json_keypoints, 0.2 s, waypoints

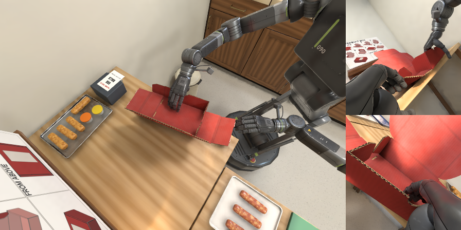R 602 -122 867, 16 16 -97, 63 74 23, 83, tips 15 -3 124, 21 97 126, 3 93 125, -12 98 121, -28 98 106. L 385 79 865, 75 -22 -62, -60 17 -78, 43, tips 15 -17 124, 21 -75 125, 4 -75 125, -12 -77 121, -27 -79 109. Base. Camera 760 287 1539, -13 -46 -88, -96 29 -1
{"right": {"points": [582.8, -140.8, 983.5, 569.5, -159.9, 854.9, 634.4, -83.2, 878.2], "thumb": [14.6, -3.5, 124.3], "index": [21.2, 96.8, 125.7], "middle": [2.7, 92.5, 125.3], "ring": [-12.5, 97.5, 121.4], "little": [-27.9, 97.7, 105.8]}, "left": {"points": [294.9, 105.8, 939.7, 366.2, 84.6, 840.4, 403.8, 73.6, 889.8], "thumb": [15.1, -17.0, 124.4], "index": [20.7, -74.8, 125.0], "middle": [3.9, -75.2, 125.0], "ring": [-12.2, -77.5, 121.3], "little": [-27.3, -79.1, 109.5]}, "base": [0.0, 0.0, 0.000]}

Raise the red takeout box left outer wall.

{"right": {"points": [582.0, -139.3, 968.3, 567.4, -156.9, 842.5, 622.5, -89.7, 857.7], "thumb": [14.7, -3.4, 124.4], "index": [21.2, 96.9, 125.7], "middle": [6.2, 78.3, 126.3], "ring": [-12.3, 96.8, 121.8], "little": [-27.1, 96.7, 105.8]}, "left": {"points": [315.3, 103.2, 983.5, 382.0, 79.9, 880.9, 422.6, 66.1, 932.2], "thumb": [15.4, -17.8, 124.2], "index": [21.2, -79.2, 125.5], "middle": [3.8, -78.4, 125.5], "ring": [-12.2, -76.6, 121.6], "little": [-27.4, -78.8, 109.6]}, "base": [0.1, -0.3, 0.000]}
